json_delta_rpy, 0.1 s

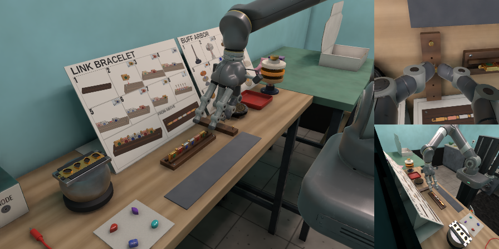R 485 -121 65, 1 10 -99, 8 99 11, 2, tips 0 -15 175, 30 108 170, 0 11 178, -30 107 171. Camera 79 600 473, 54 -69 -48, -79 -61 0

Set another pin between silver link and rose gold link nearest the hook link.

{"arm": {"position": {"x": 2.8, "y": 18.1, "z": 4.4}, "grip": 0.00, "index": {"index_x": 0.0, "index_y": -1.7, "index_z": 0.2}, "ring": {"ring_x": 0.0, "ring_y": -5.1, "ring_z": 2.9}}}
